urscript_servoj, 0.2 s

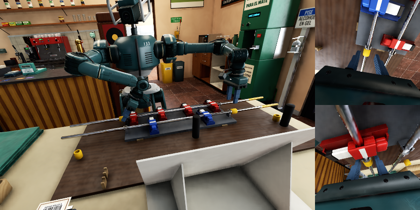R joints 92 13 -115 107 -93 101 5, 354 -124 61, 0 -57 -82, 100 0 0, 41. L joints 85 72 -88 92 -92 87 -69, 456 431 125, 1 1 -100, -100 0 -1, 41. Torso joints 381. Base. Camera 1057 -37 438, -90 13 -43, 17 98 -7
servoj([1.5974, 0.2209, -2.0059, 1.8600, -1.6256, 1.7570, 0.0836]) # right
rq_move(159) # right
servoj([1.4921, 1.2485, -1.5435, 1.6085, -1.6053, 1.5214, -1.2067]) # left
rq_move(161) # left
set_torso([0.381])
set_base([0.000, 0.000, 0.0000])

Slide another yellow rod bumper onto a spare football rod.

servoj([1.7144, 0.2796, -2.0018, 1.9354, -1.5632, 1.7015, 0.0644]) # right
servoj([1.4931, 1.2489, -1.5430, 1.6115, -1.6060, 1.5229, -1.2040]) # left
set_base([0.000, 0.000, 0.0004])
